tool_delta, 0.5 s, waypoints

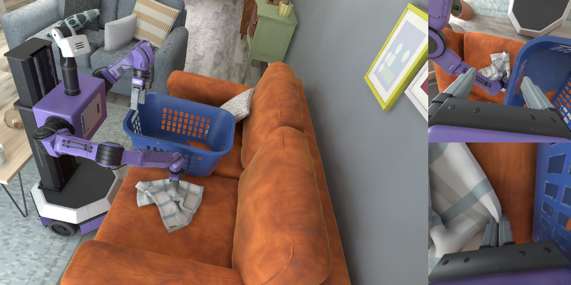R 13 1165 978, 12 97 23, 11 -24 96, 7. L -205 736 1031, -4 95 -31, 12 31 94, 94. Camera 1202, 12 65 75, 98 -18 0

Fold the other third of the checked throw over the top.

R502519506487500500497 L500500500
